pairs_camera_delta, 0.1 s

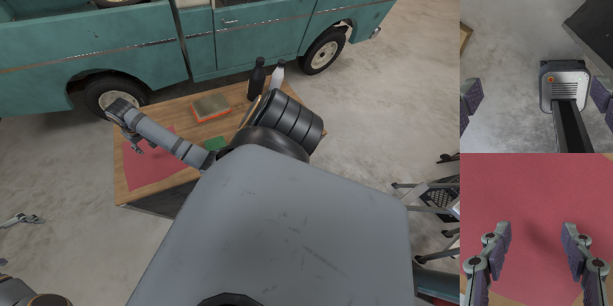R -358 -31 660, -18 39 90, 59 -70 42, 54. L -624 267 467, 0 47 88, 42 -80 43, 106. Camera 636, 0 -47 -88

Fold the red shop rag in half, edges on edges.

R: position x=-11 y=-24 z=+2 rotation rx=-0.6 ry=+10.5 rz=+14.4 grip=-3 | L: position x=+0 y=+0 z=+0
